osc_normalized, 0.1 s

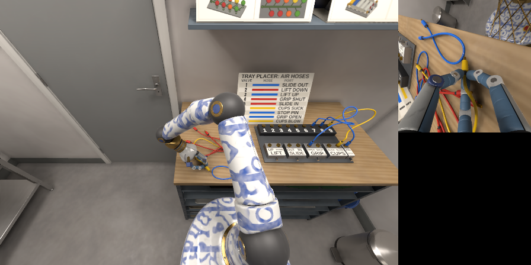R 403 129 32, -16 -66 -73, 17 71 -68, 4, tips 0 -10 148, 8 8 147, -7 6 147. Base. Head 0 50. Camera 17 151 733, 64 0 -77, 0 -100 0

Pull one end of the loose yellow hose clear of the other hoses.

[0.008, -0.031, -0.005, -0.014, 0.009, 0.077, 1.00, 0.000, 0.000, 0.000, 0.006, -0.007, 0.003, 0.000, 0.000, 0.000, 0.000, 0.000, 0.000, 0.000, 0.000]
